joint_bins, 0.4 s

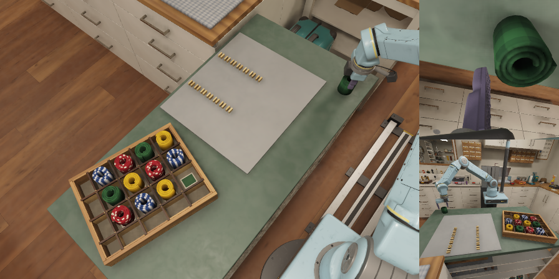R joints 78 54 30 85 -48 57 -81, 351 -515 71, 0 0 -100, 48 -88 1, 66. Torso joints 528. Base. Camera 259 210 910, 34 -29 -89, -75 -66 -7

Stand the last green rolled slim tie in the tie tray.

127 133 126 125 127 125 129 234 128 128 128 128
